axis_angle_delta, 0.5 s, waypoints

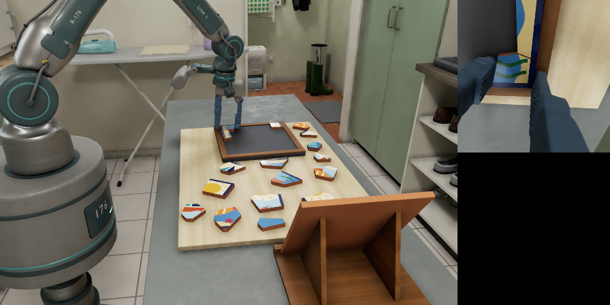R 428 347 902, -12 -1 -99, -99 -8 12, 46. Base. Camera 599 -777 1355, -11 89 -44, 99 12 -2

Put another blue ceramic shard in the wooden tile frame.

position: 0.0 0.0 0.0; rotation: -0.73 0.69 0.01 0.1; gripper: 6.1
base: 0.0 0.0 0.0
